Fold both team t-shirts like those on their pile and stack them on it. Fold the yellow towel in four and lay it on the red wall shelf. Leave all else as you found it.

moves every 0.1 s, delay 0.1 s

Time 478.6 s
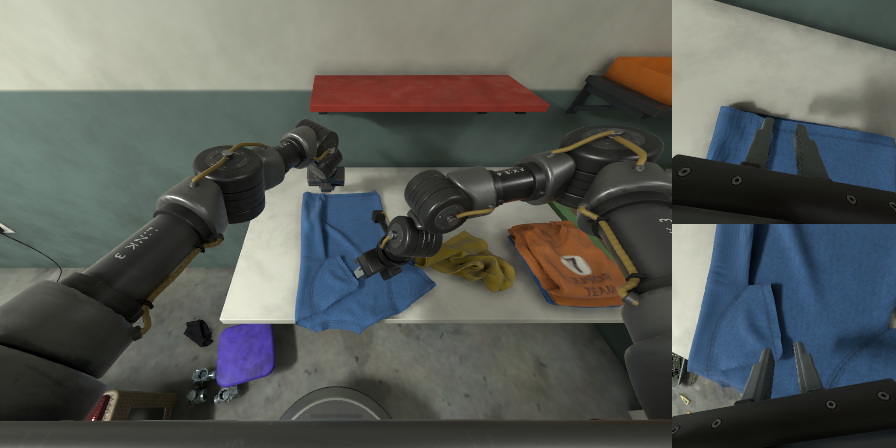C548 R517632330468592522584516552025e596551326 L491633413500585552600500500026e457561328 E500549

R536477516504506495500 L490477469498508500500
R540477524505507494500 L492477461498509500500
R539480531506507494500 L497479456498509500500
R534487536506507494500e515485491 L499484453497510500500
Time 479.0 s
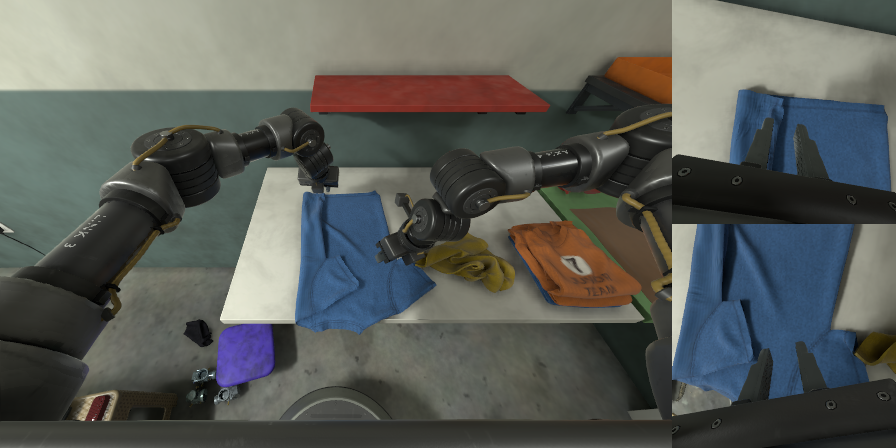C548 R531624338477593530589508546029e604543323 L488625401505586550599500489026e437555332 E500549

R529493539505508495500e509490494 L501488450497511500500
R520498541505508497503 L503493449498512500500e474489499
R514500542505507500500 L505496448499512501500e482485499
R511501543505506501497 L506498446499512501500e486482498
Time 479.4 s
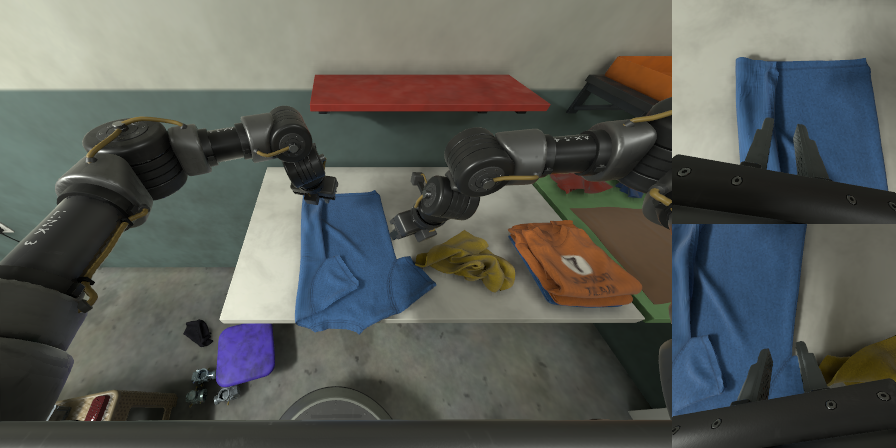C548 R541620353485591538593500537032e609538320 L489620382513587547597500475026e424550331 E500549

R511501543505506502500 L507497444499512500500e489479498
R508502543505506501500 L509498444499511500500e497484499
R505500544505506501500 L512496444499511500500e505478499
R504500545505505501500 L516497445498512500500e513481500
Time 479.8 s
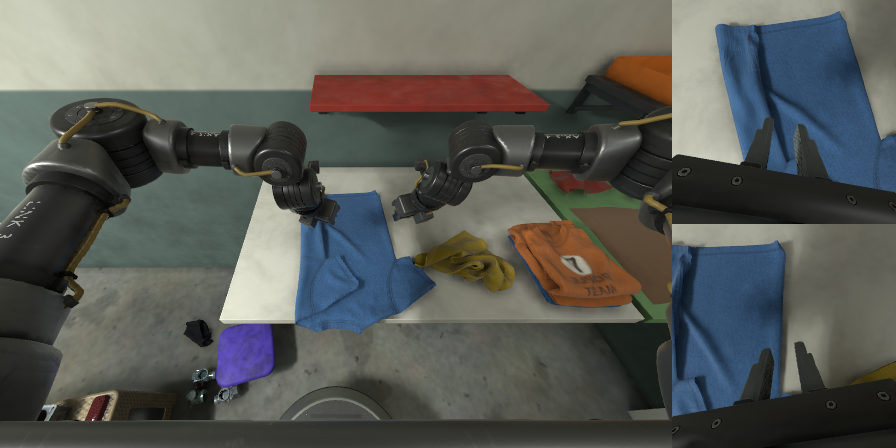C548 R545621368486589543595500530026e610541320 L491619363518587545593500462026e419544331 E500549

R505501545505506502500 L517498446499513501500e516486501
R503503545504506502500 L524500448499513501500e523493502
R498505545504506501500 L530502452499514500500e534485500
R494507540502505500500 L537506462499512500500e542487499
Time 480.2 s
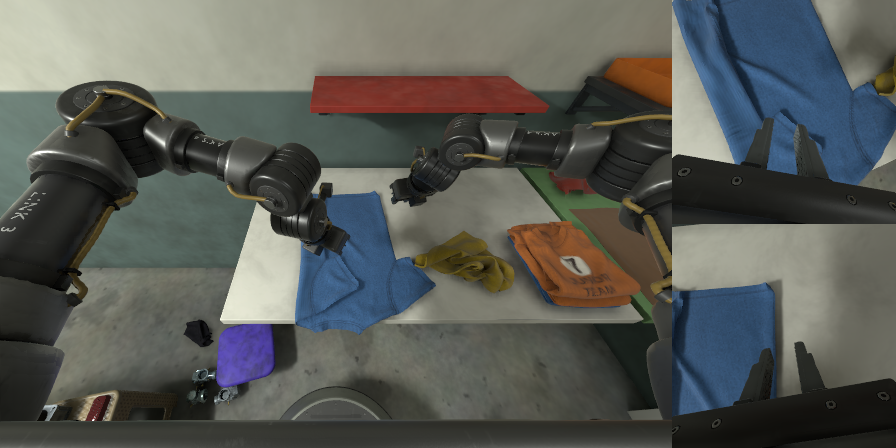C548 R547623387489586550598500522026e606544322 L499619340526587541584500446026e426539331 E500549

R491507535502505500500 L543508470499511500500
R490507529501504501500 L548510477499509500500
R489508526501504500500 L549512480500509500500
R489509523500504500500 L549513483500509500500
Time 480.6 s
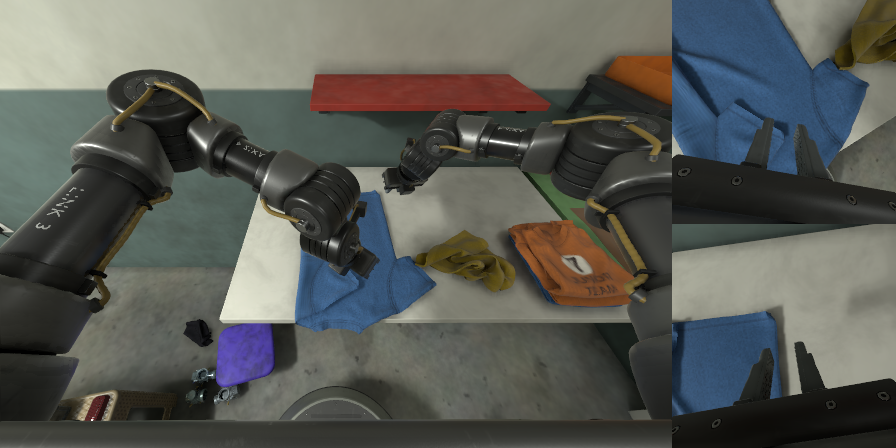C548 R544624399491585551599500516026e596547326 L514620330531588536576500435026e443536331 E500549

R489509521500503500500 L549513485500509500500
R490511519501503500500 L551513490500509500500e537522493
R490512518501502500500 L553514494500508499500
R491513516501502500500 L553517498500506499500
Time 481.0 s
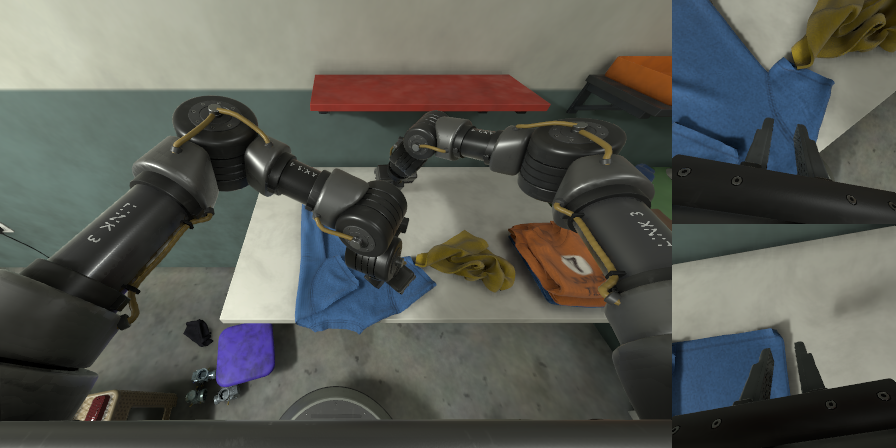C548 R540629409494585552599500511026e586550330 L536627324535588532567500426026e459543328 E500549

R493513514500502500500 L549518500500505499500
R495511510 L539516501500504500500
R496507505 L526512501
R497504501 L512507500501501499500
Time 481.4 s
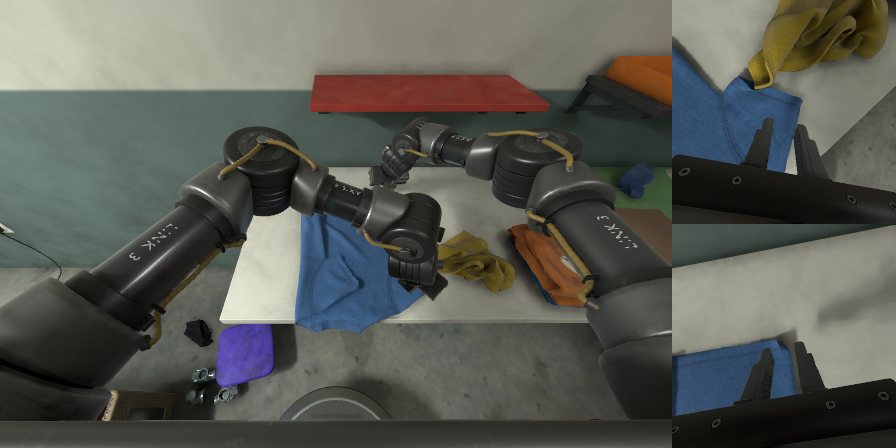C548 R537634414495585552600500509026e577555331 L553633324537588529562500421026e472551324 E500549

L503503500501501499500
hold
hold
hold
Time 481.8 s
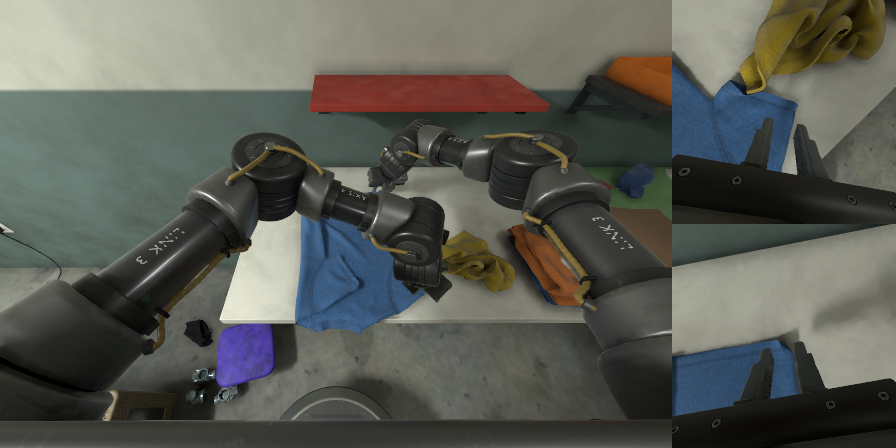C548 R537634414495585552600500509026e576556331 L555635324538588529561500421026e475553323 E500549

R500502500500501500500 L501502499
R500504500500501500504 L502505499501501499500
R499508500500502500500 L502509498501502498500
R499509500500502500500 L502512499501503498500
R498512499500502500497 L502513499502503498500
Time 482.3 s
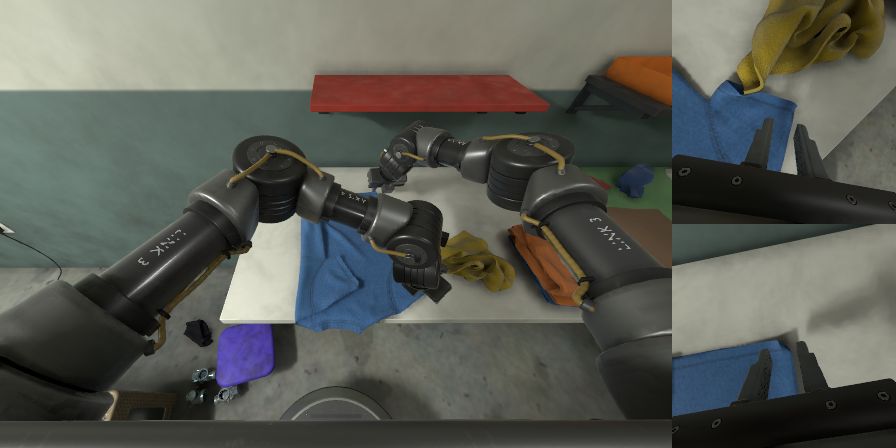C548 R537635414495585552600500508031e575557331 L556636323539587530560500420026e474554323 E500549

R498513499500502500500 L502512499502503498500
R499514500 L502511498
R499512501 L501511499
R500510500 L500509499
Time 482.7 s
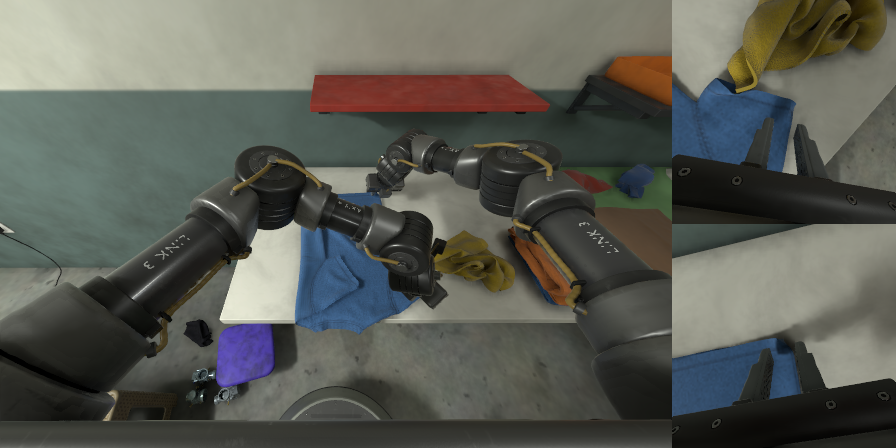C548 R536641414497585552600500505027e573560331 L557641323542586530557500418026e473558323 E500549

R500507499500500500495 L500506500500500499495e497510500
R499503499 L499503500e495509501
R498501500500500500494 L498501501500500500490
R497500500 L498502502
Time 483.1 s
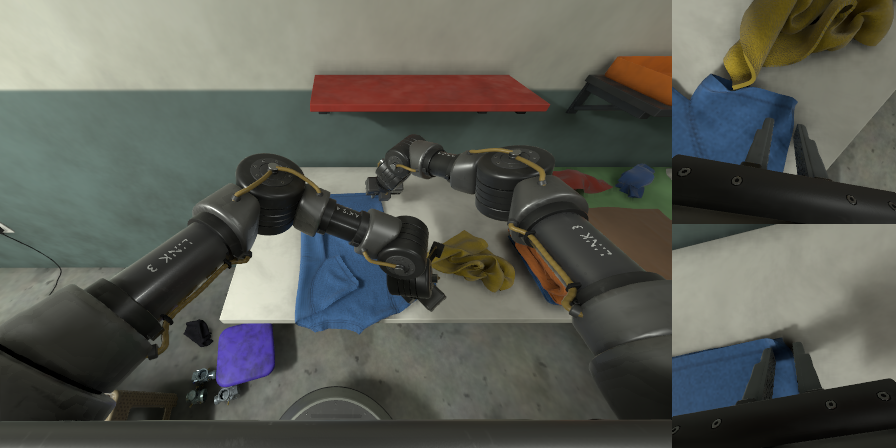C548 R536644414497585552600500505022e572562331 L557644323543585530557500418021e472562323 E500549

R497500500500500500495 L498502502500500500495
R496500500 L498502503
R496501500500500500496 L498502503500500500497
R496501499 L497502504
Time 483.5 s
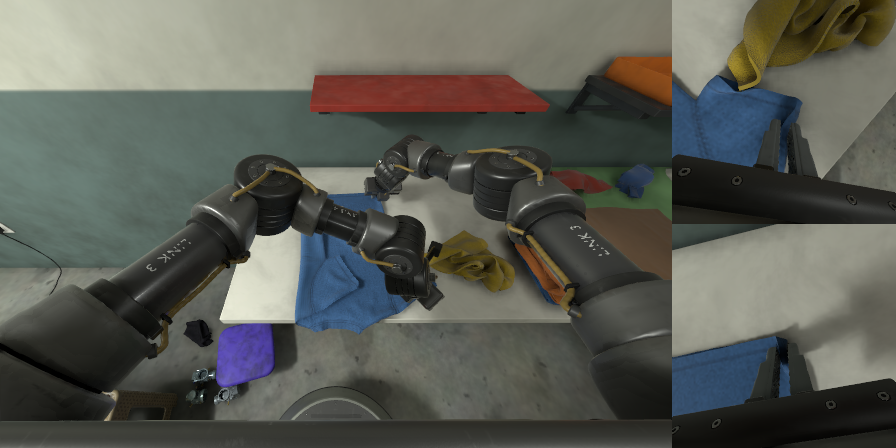C548 R535644414497585552600500505011e571562331 L556644324543585530557500418011e472562323 E500549

R497501499500500500495 L497502505499500501495
R497500499
R497500500
hold
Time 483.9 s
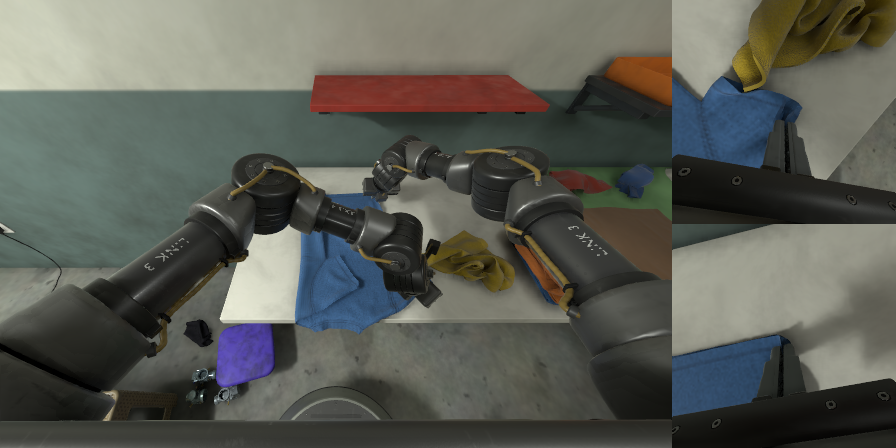C548 R534644414497585552600500505002e571562331 L555644325543585530557500418002e471562324 E500549

hold
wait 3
R500501501
hold
R500501501
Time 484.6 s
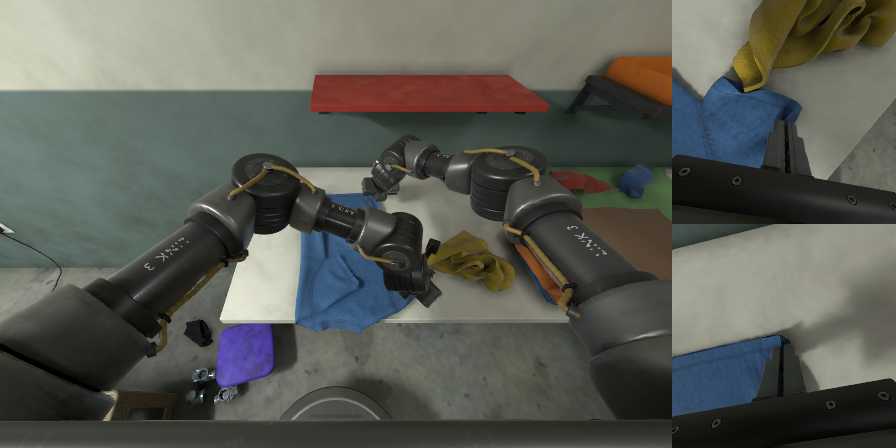C548 R533644414497585552600500505002e570562331 L555644325543585529557500418002e471562324 E500549

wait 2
R500499501 L494498502500498500500
R500497502 L489493502500496501500
R500495502 L485487502499494501500
R498492501 L484483501499492502500
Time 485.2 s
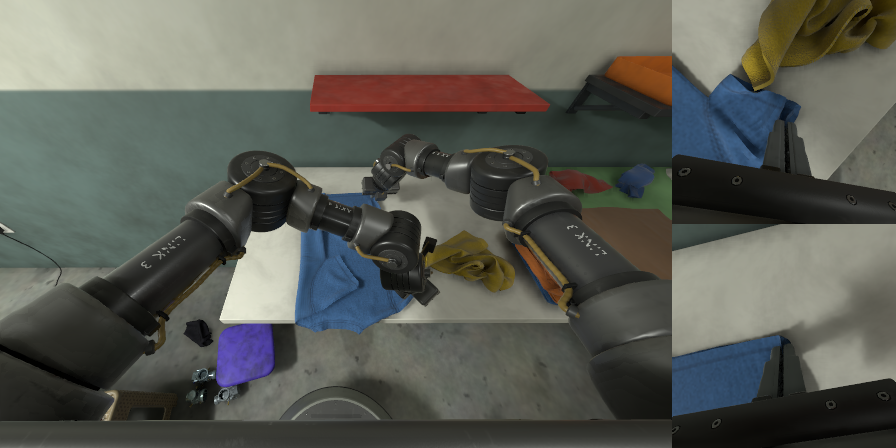C548 R533643414497585552600500505002e570562331 L553642325541586531560500420002e469561324 E500549

R497490500 L484480500499488502500
R496489500 L486478499499485502500
R495489501 L487478499499484501500
R493489501 L487479500499484501500
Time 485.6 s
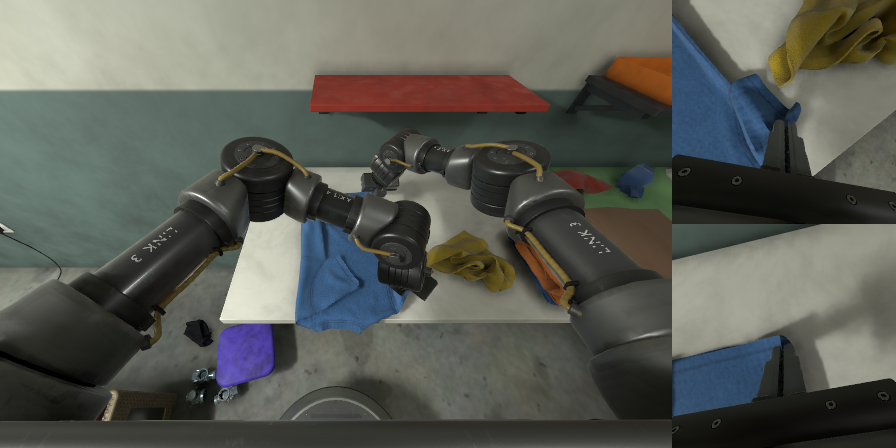C548 R532640414497585552600500505002e570560331 L547635325536587535570500429002e470555325 E500549

R493490501 L487480501499484501500e511474495
R492491500500501500500 L486481501498483501500e513468494
R493492500 L485482500498482502500e511466493
R492493500501501500500 L484484499497482502500e511468492
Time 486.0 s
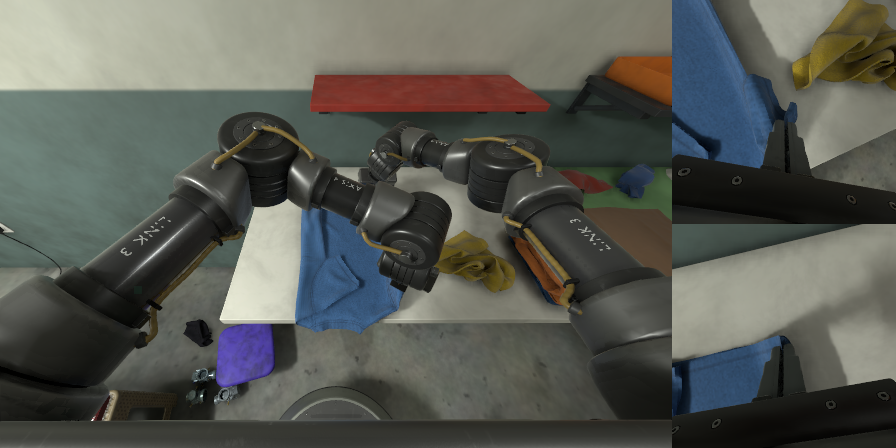C548 R529635415497585552600501505002e567558332 L542627326526588540585499448002e473546323 E500549

R491493501501501500500 L483485499498482501500e510468491
R489493501 L482487499498482501500e508469491
R489492501500502500500 L481488498497482501500e507472491
R488492500 L480489498497482501500e505472491
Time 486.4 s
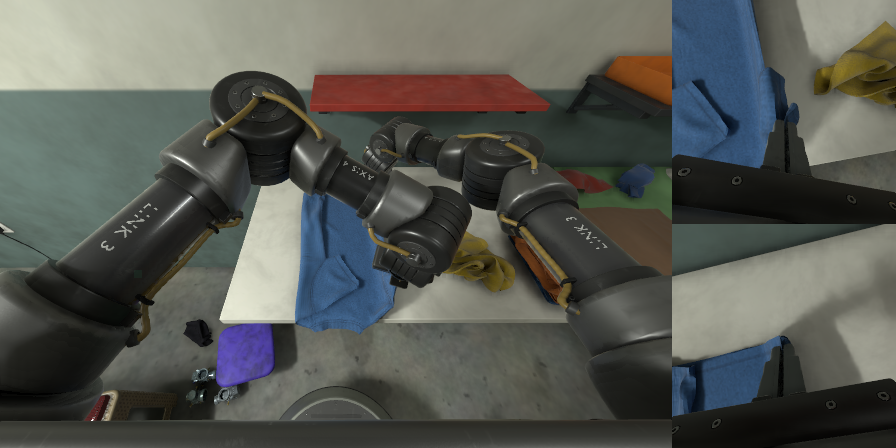C548 R526633415498585553600501504002e564556332 L535621325514589543595499470002e477534320 E500549

R489494500 L479491499497482501500e504475491
R488496501501501500500 L479493499498482501500e503476491
R488497501 L479495499497482501500e501481493
R488499501 L479498498497482500500e498488497
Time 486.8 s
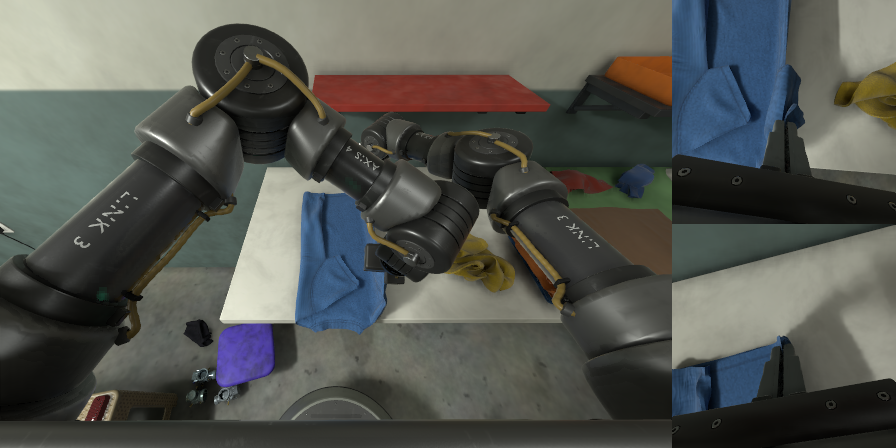C548 R521631415499585553600501502002e560555332 L527618325503591542600499494002e478524317 E500549

R487500500 L477502498496482500500e495492500
R487502501 L475505499496482500500e491497504
R486503500 L475506500496483499500e489501506
R487504499 L474507500496483499500e488499506
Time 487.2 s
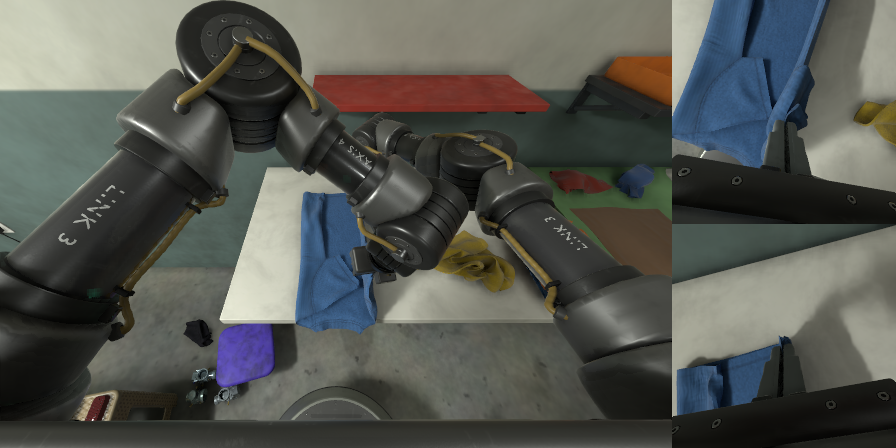C548 R516631415499585553600501501002e554556331 L518619324494593537598499518002e476520317 E500549

R487504499 L474508500496483499500e489496504
R488504500 L474509500496482499500e488498505
R489504500501500500500 L476510499496482499500
R490505500 L477510499496482499500
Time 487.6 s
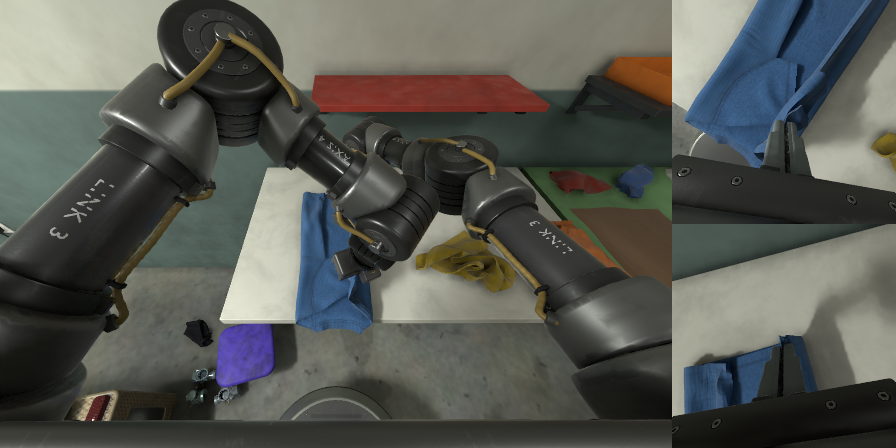C548 R511633415499585553600501502002e548558331 L508622324488595530592499540002e472520319 E500549

R490506500 L477513500496484499500
R491507500 L478515500497485498500
R491507500 L479517500497486498500
R492508500 L481518501497487498500
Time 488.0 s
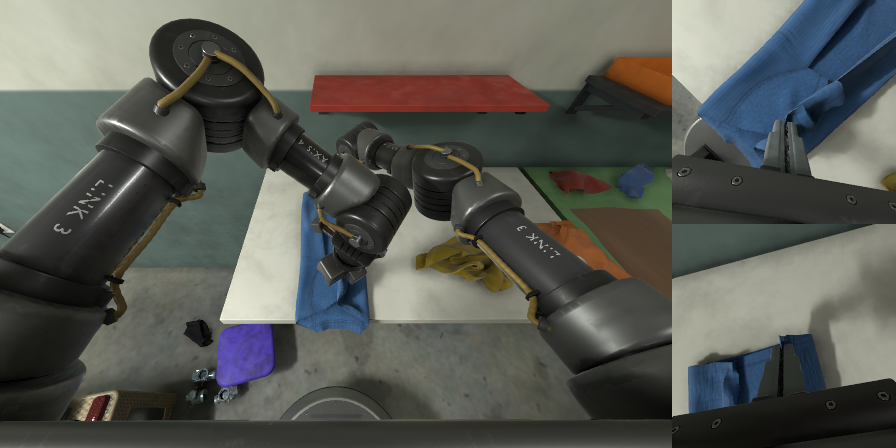C548 R508635415499584554600501501002e543560329 L499627324484596522581499559002e465524323 E500549

R494507500 L483519501497487498500
R496507500 L486520501498487498500
R497506500 L489517501498489498500
R498506500 L494512500498493499500
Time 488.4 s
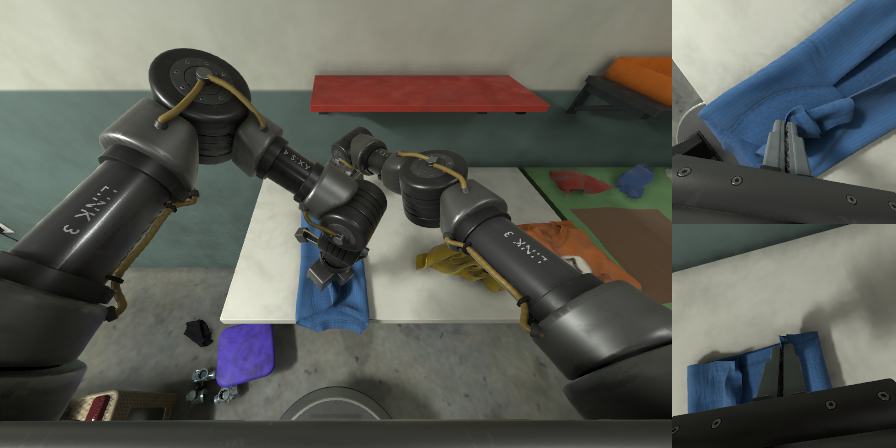C548 R506638415499584554600501501002e539562328 L493635325483597516569500572002e458531327 E500549

L497506500499496499500
hold
R500500500
hold
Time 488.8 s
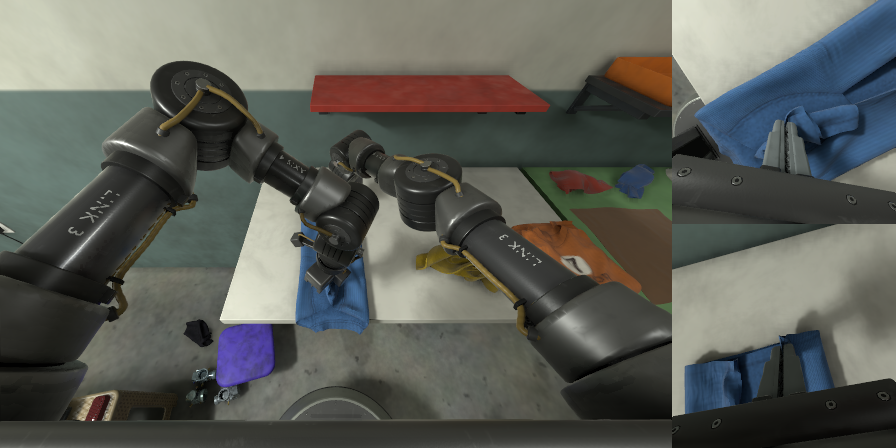C548 R505639415499584554600501501002e537564327 L492637325484598514565500576002e456534328 E500549

hold
L500500500500501500515
hold
L500499500500502500500
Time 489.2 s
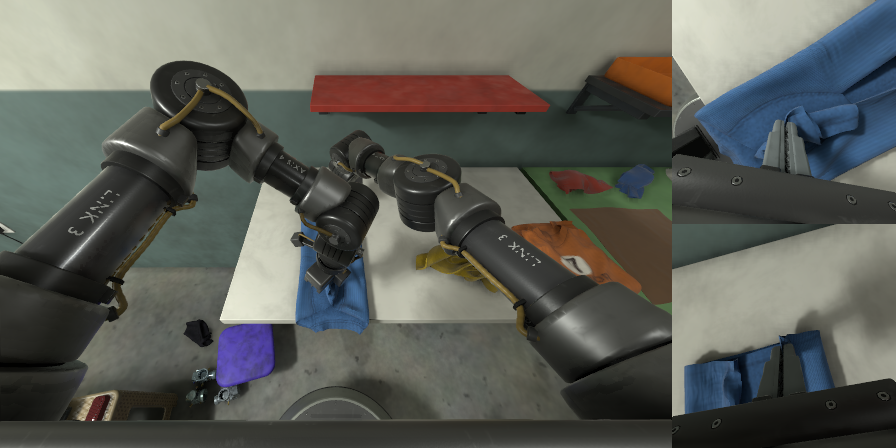C548 R505639415499584554600501501002e537564327 L492637325484598514566500575009e456534328 E500549

L500499500500503500510
L500498500500505500500
L501497500501506500500
L502491501501509501500
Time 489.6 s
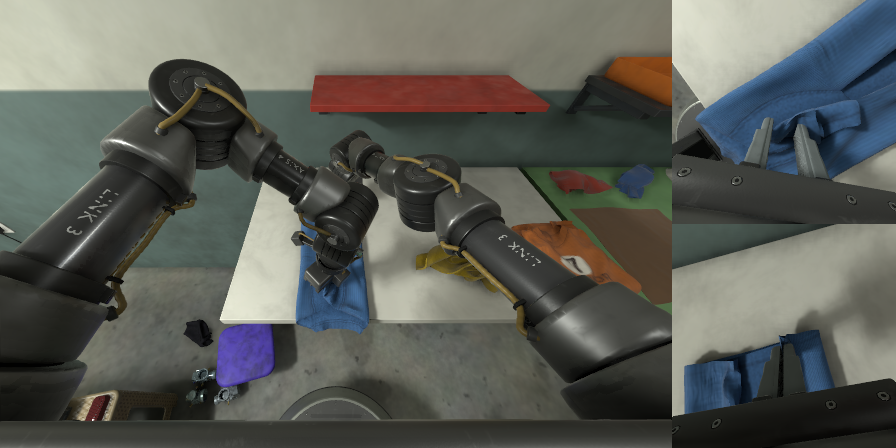C548 R505639415499584554600501501002e537564327 L492637325484598515569500573026e456533328 E500549

L503485502501512501500
L503481503502514502500
L503481504502514501505e502480494
L503485504502515501500
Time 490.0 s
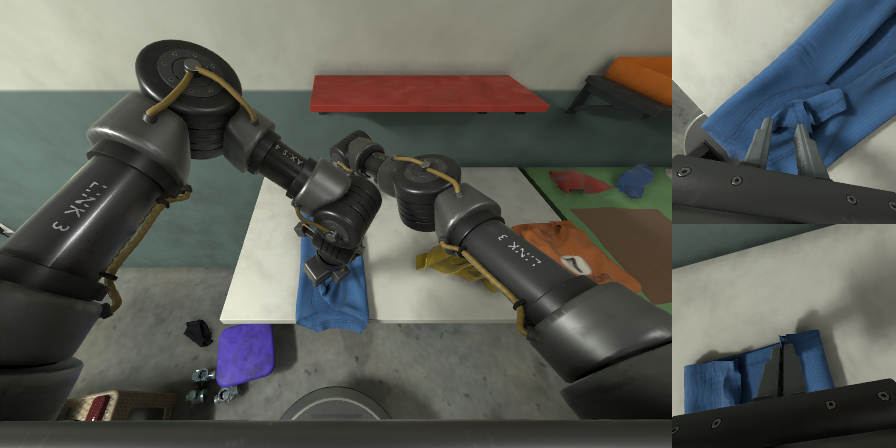C548 R505639415499584554600501502002e537564327 L493631326486597520580500560026e456529327 E500549

L502488504502516501500
L502490504502517502496
L502491504502516502500
L503493503502513501500
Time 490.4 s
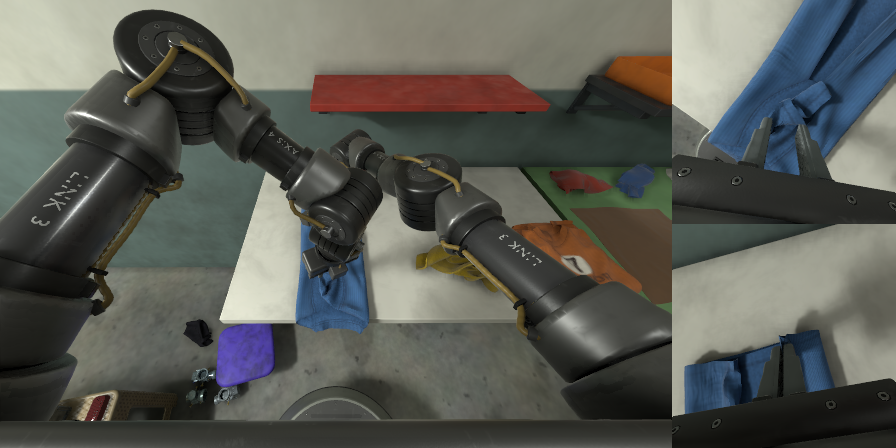C548 R505639415499584554600501501002e537564327 L494626327489596525591500541028e456523325 E500549

L503495502502510500500
hold
hold
hold
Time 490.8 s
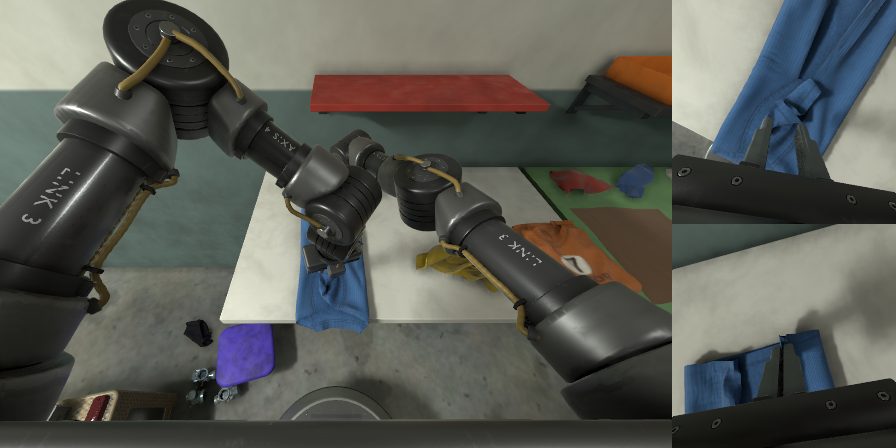C548 R505639415499584554600501501002e537564327 L494624328491596528595500530028e456520325 E500549

L502503501498501501500
L504506503496503502500
L507509504493506504500
L509511505491507505500
L509512505491507505500
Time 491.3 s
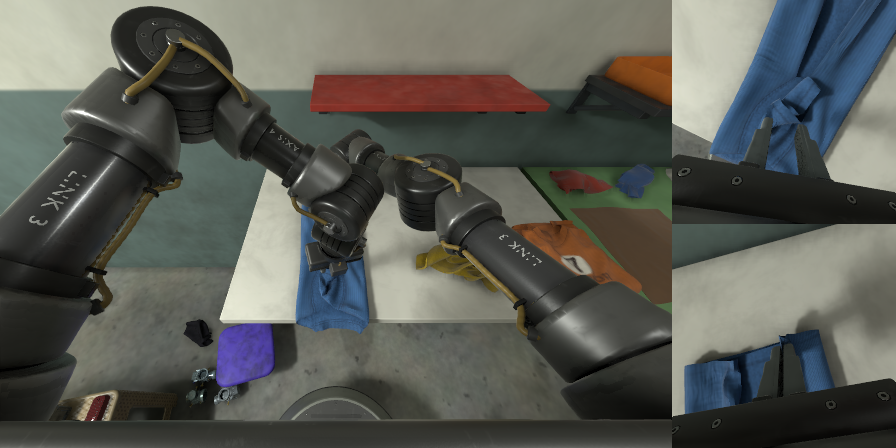C548 R505639415499584554600501501002e537564327 L496626329490597524596504527028e457522325 E500549

L506509503493505503500
hold
hold
hold
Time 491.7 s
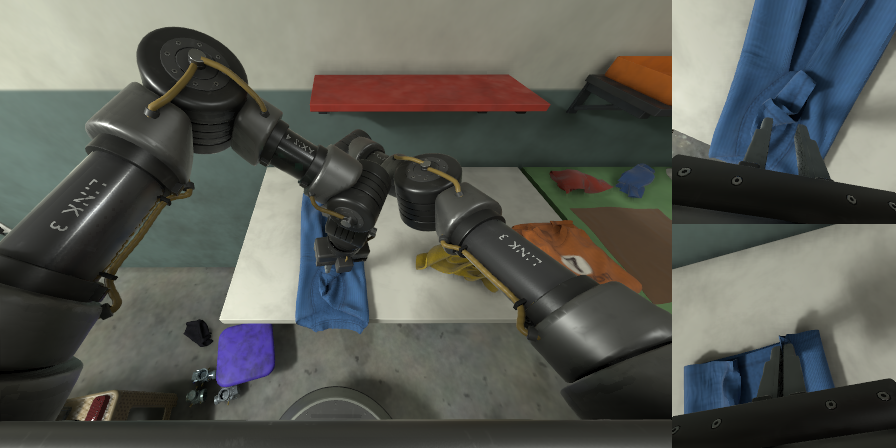C548 R505639415499584554600501501002e537564327 L498630330486598515598511519028e459526325 E500549

hold
R502499500 L501500499501501500500
R504498500 L501502499501502500500
R506496500 L501503498501503500500
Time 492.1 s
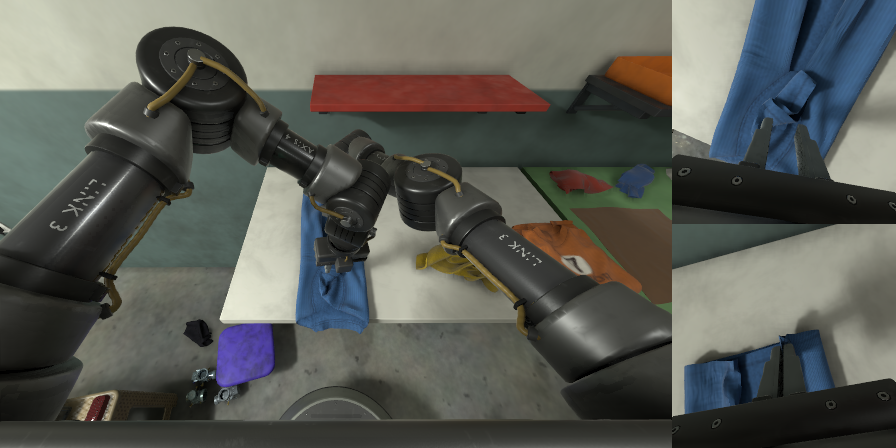C548 R505639415499584554600501502002e537564327 L498630330487598516598510519028e459526325 E500549

R508494500500499500500 L501504499502503500500
R508493500 L501504499502504500500
R510493500500499500500 L501505499502504500500
R509494499500499500500 L501504499502504500500
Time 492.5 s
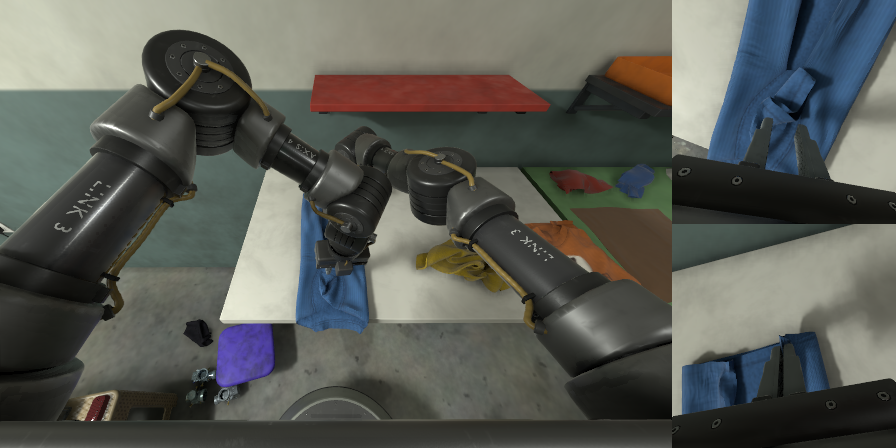C548 R508638415498584554600500502002e543561329 L499631330487598518598510516028e460527325 E500549

R510495500 L500504500502504500500
R508496500500499500500 L501503500502504500500
R505496500 L501503500
hold
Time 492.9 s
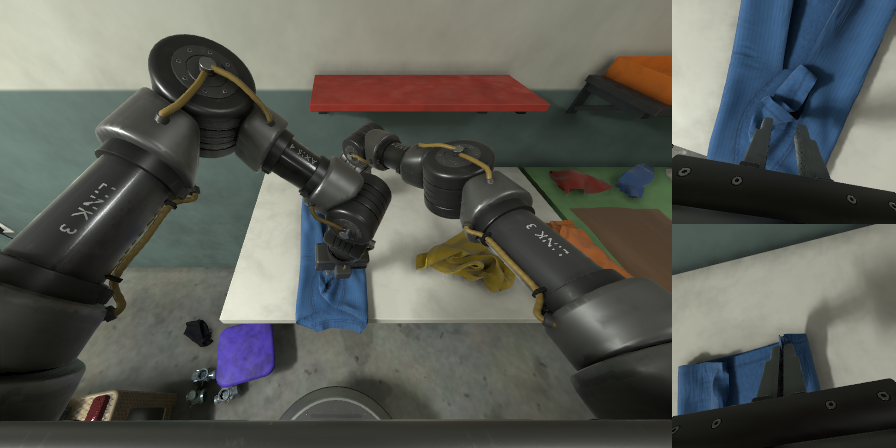C548 R511635415498584554600500503002e549559330 L499633330489597522599510510028e461527325 E500549

hold
R500500500
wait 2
L501500501
L501501503
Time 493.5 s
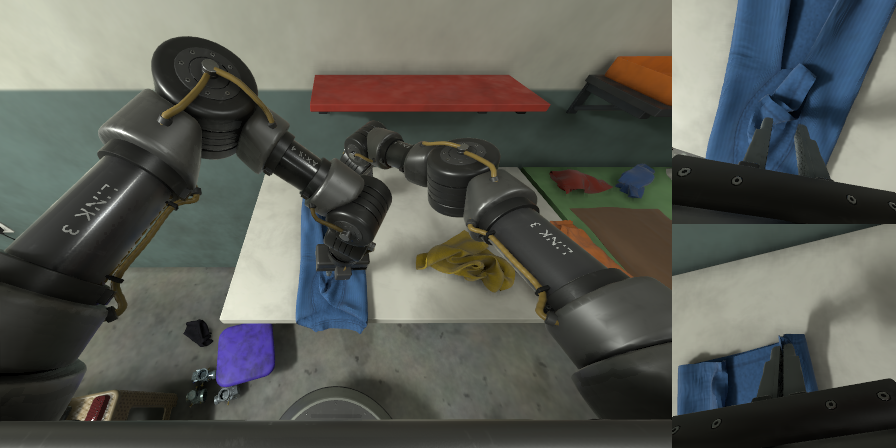C548 R512635415497584554600501504002e550559331 L499633330489597522599509509028e461528325 E500549

L502504504
L502507504
L502509503e500513503
L501509503e498516504
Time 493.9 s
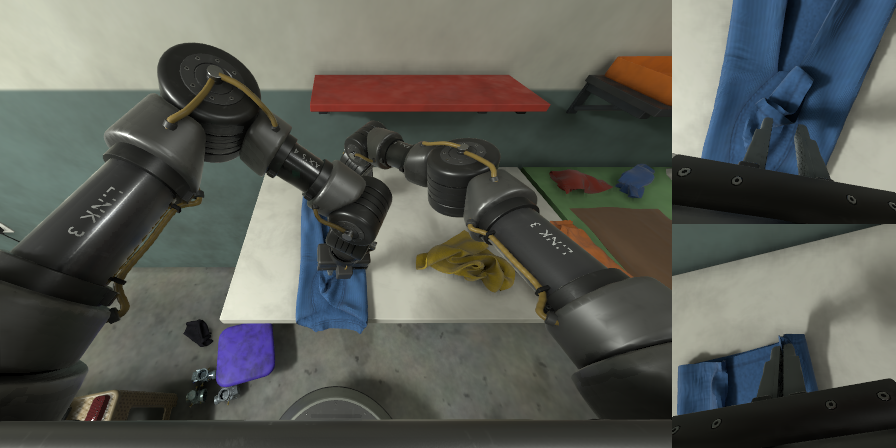C548 R512635415497584554600501504002e550559331 L500635331489597522599509509028e462529325 E500549

L500508501e496513504
L500506501500500500494
hold
L499501500500500500489
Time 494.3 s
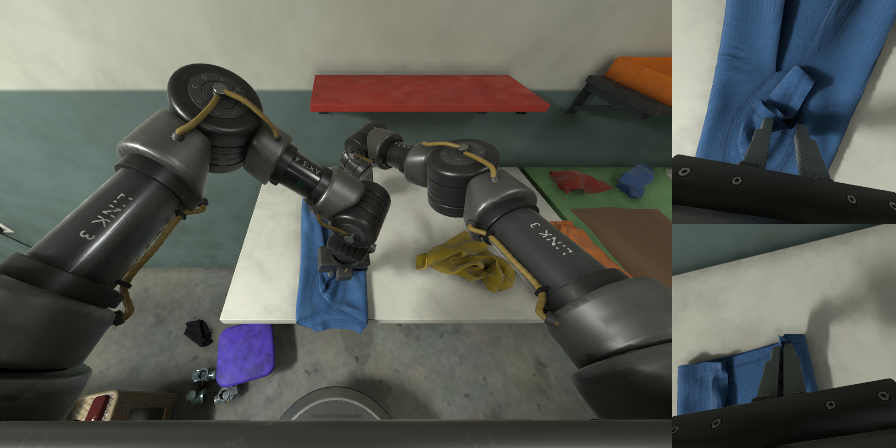C548 R512635415498584554600500504002e550559330 L500638332489597522599510509024e461534327 E500549

L497500499
L496500499500500500494
L496500499
L496499500500500500497
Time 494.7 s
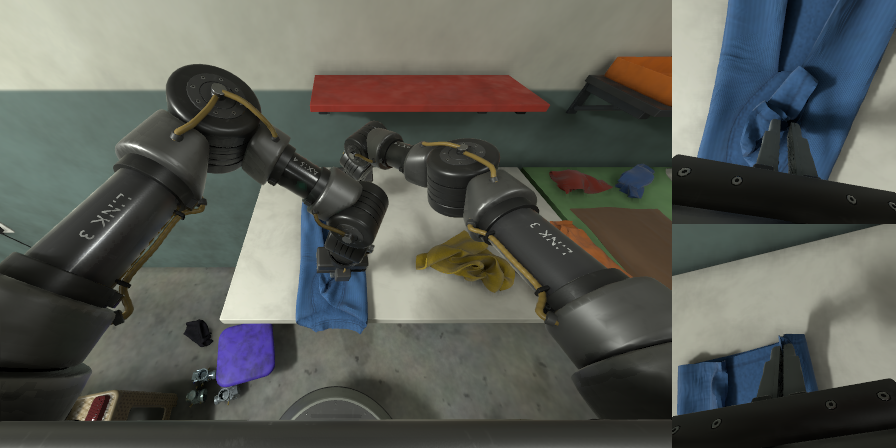C548 R512635415497584554600501504002e550559330 L499638332489597522599510509011e460534327 E500549

L496499500
L497499500500500500495
L497499499
hold
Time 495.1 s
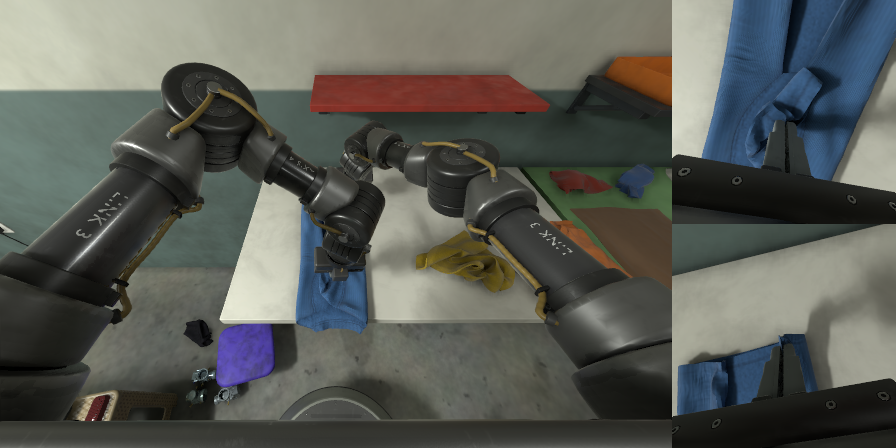C548 R512635415497584554600501504002e550559330 L498638332489597522599510509002e459534327 E500549

hold
hold
R501499500 L500497499
R502498500 L501493499
R504496500 L502487500501500500500
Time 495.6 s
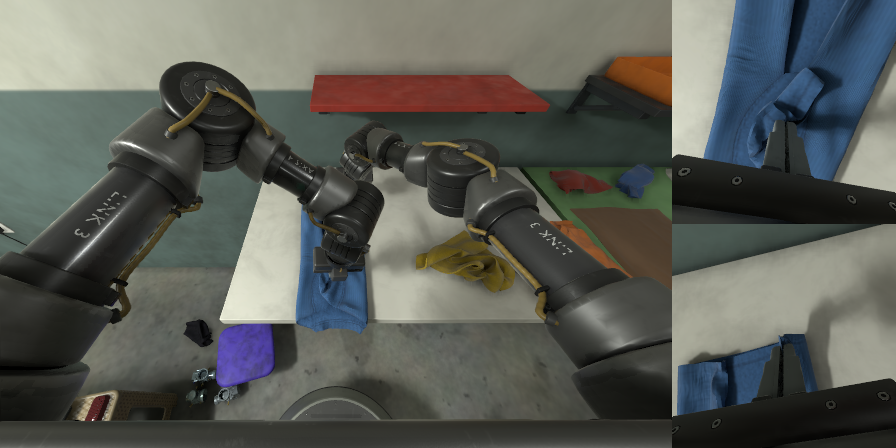C548 R512635415497584554600501504002e550559330 L497638331489597522599510509002e458534327 E500549

R504496500 L503484500502501499500
R505496500 L505483499503501498500
R505497500 L507484498503502497500
R505496500 L509485497503501498500
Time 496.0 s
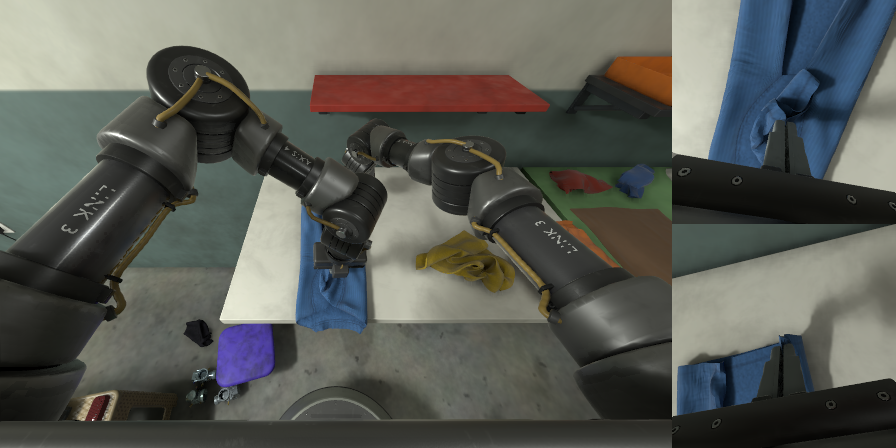C548 R514633415497584554600501504002e552558331 L498632331490597524599508508002e458529327 E500549

R505496500 L510486497503501498500
R505496500 L511486496502501498500
R505497500 L510486497502502498500
R504498500 L507489498502501498500
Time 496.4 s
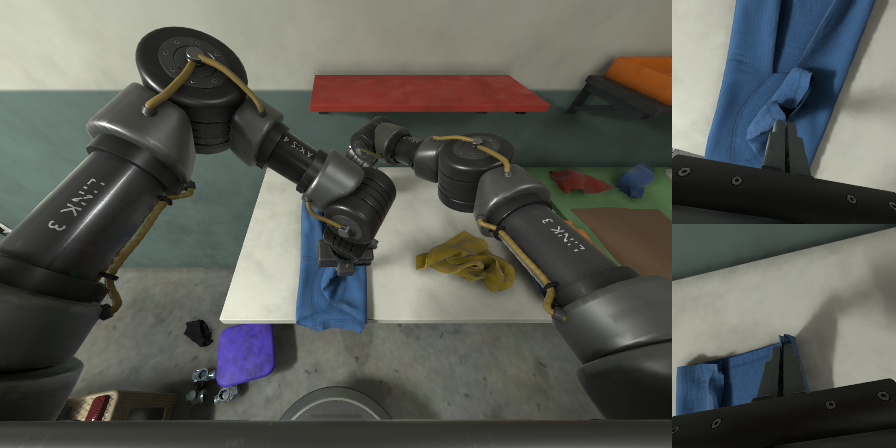C548 R516632415497584554600501504002e554557331 L502627330494596528600505507002e459525325 E500549

R503499500 L505492498
hold
hold
hold
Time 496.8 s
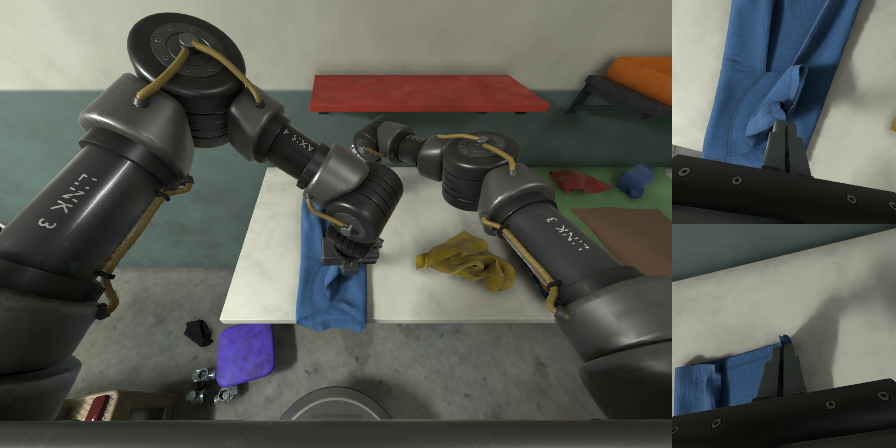C548 R517631415497584554600501504002e556556331 L504623329496595530600503506002e460523324 E500549

hold
hold
R500499499
hold
hold
